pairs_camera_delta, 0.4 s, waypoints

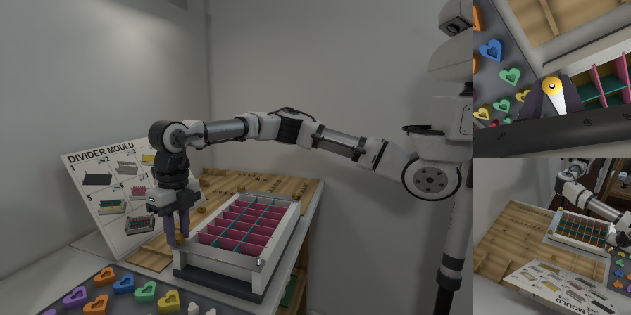R -131 174 577, 3 97 24, 60 -21 77, 28. Base. Camera 397, -3 -97 -24

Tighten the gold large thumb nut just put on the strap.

position x=+1 y=+0 z=+0 rotation rx=+1.2 ry=+47.7 rz=+11.9 grip=-6
